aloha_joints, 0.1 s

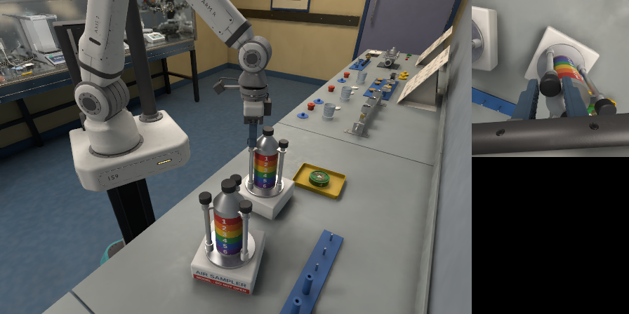R joints -46 17 118 0 45 169, 366 317 240, 0 0 -100, -84 54 0, 30. Torso joints 556. Base. Camera 895 -47 613, -72 42 -56, 51 86 0
[-0.802, 0.292, 2.064, 0.002, 0.783, 2.946, 0.27, 0.556, 0.000, 0.000, 0.000]

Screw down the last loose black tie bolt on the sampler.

[-0.802, 0.291, 2.063, 0.002, 0.786, 2.894, 0.27, 0.556, 0.000, 0.000, 0.000]
